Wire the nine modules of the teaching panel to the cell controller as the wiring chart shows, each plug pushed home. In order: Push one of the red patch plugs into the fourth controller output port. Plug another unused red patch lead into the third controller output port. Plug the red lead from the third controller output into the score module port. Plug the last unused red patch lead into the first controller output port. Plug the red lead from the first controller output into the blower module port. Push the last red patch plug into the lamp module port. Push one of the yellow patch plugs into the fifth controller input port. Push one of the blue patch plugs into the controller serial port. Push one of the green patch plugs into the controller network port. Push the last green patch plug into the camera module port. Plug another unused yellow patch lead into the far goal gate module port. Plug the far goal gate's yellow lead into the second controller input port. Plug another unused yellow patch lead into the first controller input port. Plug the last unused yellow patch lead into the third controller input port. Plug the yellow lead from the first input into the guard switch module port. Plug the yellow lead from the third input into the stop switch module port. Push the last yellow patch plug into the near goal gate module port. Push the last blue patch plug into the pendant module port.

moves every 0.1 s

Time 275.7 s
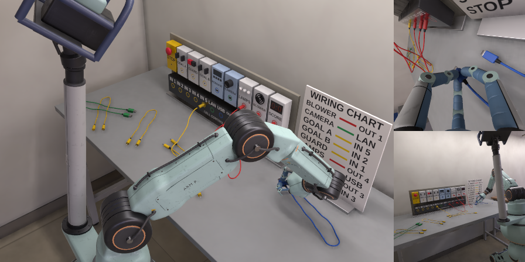C536 R576742511468564570521577440010t500490643i514504645m486504645e534647451

R466473505492512503500
R464477505493512503500
R462483505493511503500
R460490504492511503500
R459493504492510502500
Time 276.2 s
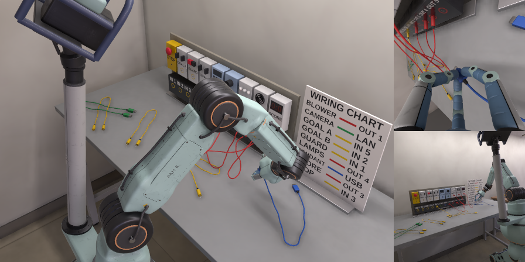C536 R555732514480572566502568426010t500490643i514504645m486504645e514625451

R458493503492509501500
R459493502493509501500
R459493503494508501500
R459493508494507500500
R459494512495506499500
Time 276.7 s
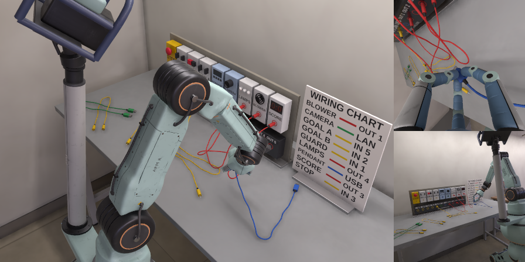C536 R532729517490580559490558420010t500490643i514504645m486504645e494613449

R463495519496505498500
R468496524497503497500
R470497529498502497500
R472497530499502497500
R473497530500503497500
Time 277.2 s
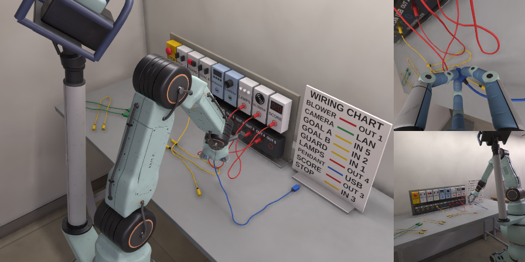C536 R515727531499583556488556418010t500490643i514504645m486504645e484609450

R471498530500503497500
R471498530501503498500
R472497532501504497500
R476497534501505497500
R481498534502505497500
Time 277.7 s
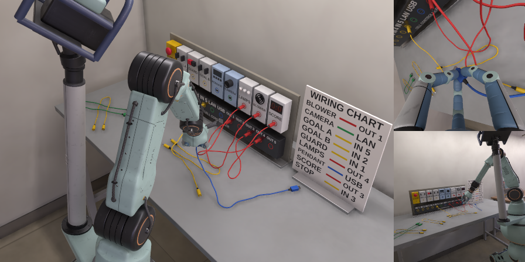C536 R501726548508582557485557419010t500490643i514504645m486504645e480610456

R489499528502505498500
R495499516502503499500
hold
R500498501
hold
